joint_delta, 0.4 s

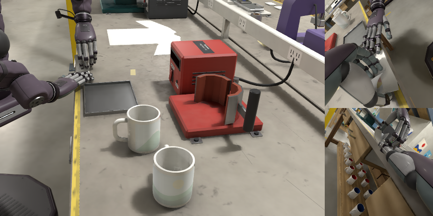R joints 6 63 54 123 -38 2 -42, 343 271 811, -9 46 -88, -25 85 47, 32, tips 61 118 83, 27 159 110, 4 171 116, -18 162 111, -41 136 96. L joints -9 -33 -44 132 -3 54 -81, 251 430 895, 0 0 -100, -73 68 0, 54, tips 15 -8 140, 21 -76 140, 4 -77 140, -13 -71 136, -28 -74 121. Torso joints 423. Camera 1119 -381 1366, -45 74 -50, 84 54 3

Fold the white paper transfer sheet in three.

R484489486497506502506485i499490509m501498502r500500500l500500500 L471469459486520520466498t500500500i500501500m500502500r500501500l500501500
